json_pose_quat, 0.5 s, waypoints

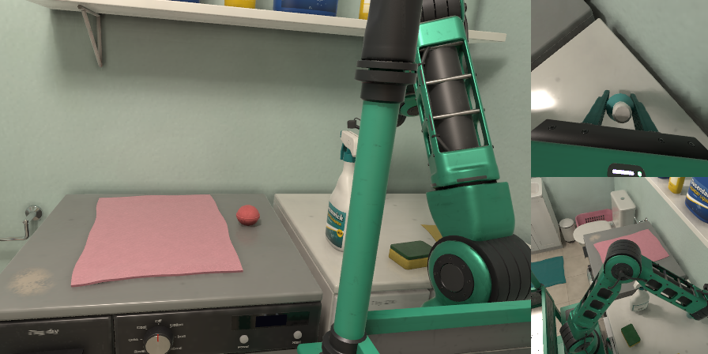R 858 -97 894, 26 22 -94, 64 -77 0, 47. Camera -219 408 1266, 94 -21 -28, -20 -98 7
{"arm": {"position": [0.858, -0.097, 0.894], "rotation": [0.060, -0.925, -0.337, -0.163], "gripper": 0.047}}

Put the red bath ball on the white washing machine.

{"arm": {"position": [0.856, -0.097, 0.940], "rotation": [0.058, -0.925, -0.339, -0.161], "gripper": 0.087}}
